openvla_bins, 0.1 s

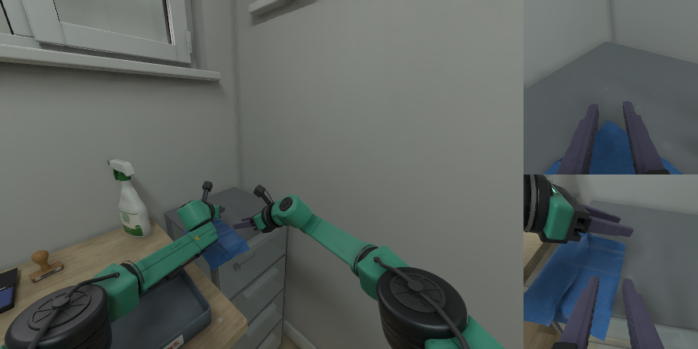R -69 163 659, -66 31 68, 63 -27 73, 29. L -168 131 748, 5 11 99, 100 2 -5, 30. Camera 1322, 0 -94 -34

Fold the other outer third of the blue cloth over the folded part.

128 128 128 128 128 128 92 128 128 128 128 128 128 96
